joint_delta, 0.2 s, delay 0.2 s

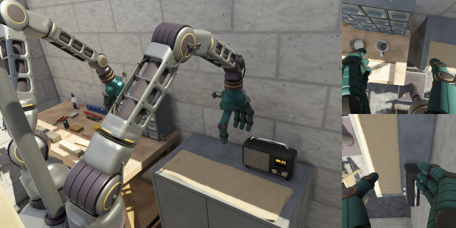R joints -10 44 -18 77 -8 60 7, 791 -247 237, -1 1 -100, 100 -9 -1, 131, tips 0 -85 232, 37 75 234, 0 75 235, -37 75 235. L joints -26 13 -41 118 -14 28 92, 645 365 308, 34 2 -94, 11 -99 2, 202, tips 0 120 232, 37 -117 235, 0 -117 235, -37 -117 235. Torso joints 220. Camera -234 -768 935, 67 60 -44, 61 -78 -13

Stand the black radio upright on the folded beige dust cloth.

R575533511394500544409491t500507501i500497500m500498500r500498500 L500500500499500501500500t500499500i500500500m500500500r500500500
